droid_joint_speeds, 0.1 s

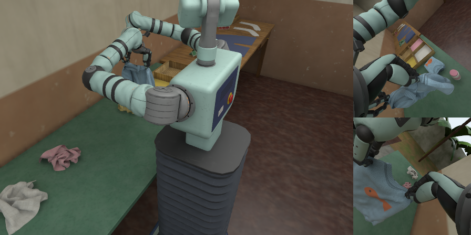R joints 68 58 -45 86 140 -98 -16, 488 -187 463, 0 0 -100, 5 100 0, 0, tips 10 36 103, 17 34 102, 4 46 108. L joints 88 14 -59 86 106 -79 26, 368 -188 462, 0 1 -100, -9 100 1, 0, tips 13 -32 105, 18 -40 105, 5 -41 104. Torso joints 426. Base. Camera -297 767 1016, 37 -71 -60, -88 -47 2

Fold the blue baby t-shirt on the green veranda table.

[-0.03, 0.04, 0.02, -0.01, 0.03, -0.01, -0.05, 1.00, 0.000, 0.000, 0.000, 0.000, 0.000, 0.000, 0.000, 0.000, 0.000, 0.03, -0.06, -0.01, -0.08, 0.00, 0.00, -0.01, 1.00, 0.000, 0.000, 0.000, 0.000, 0.000, 0.000, 0.000, 0.000, 0.000, 0.000, 0.000, 0.000, 0.00]
